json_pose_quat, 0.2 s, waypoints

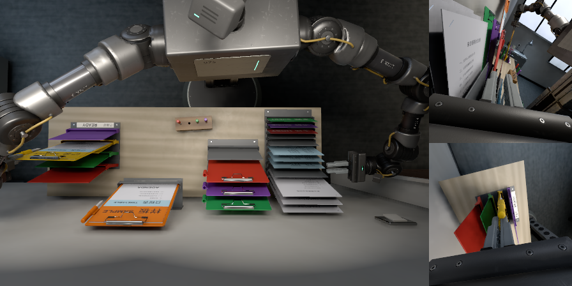R 366 -770 1122, -24 4 -97, -97 6 24, 3. L 473 365 1057, 0 -100 -8, -97 -2 26, 14. Base. Camera 390 -56 2106, -4 -1 -100, 6 100 -1
{"right": {"position": [0.366, -0.770, 1.122], "rotation": [0.074, 0.678, -0.725, -0.096], "gripper": 0.003}, "left": {"position": [0.473, 0.365, 1.057], "rotation": [0.538, 0.582, -0.446, 0.415], "gripper": 0.014}, "base": [0.000, 0.000, 0.000]}

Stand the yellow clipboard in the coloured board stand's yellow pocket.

{"right": {"position": [0.370, -0.756, 1.119], "rotation": [0.087, 0.680, -0.723, -0.090], "gripper": 0.000}, "left": {"position": [0.503, 0.395, 1.040], "rotation": [0.543, 0.577, -0.453, 0.408]}}
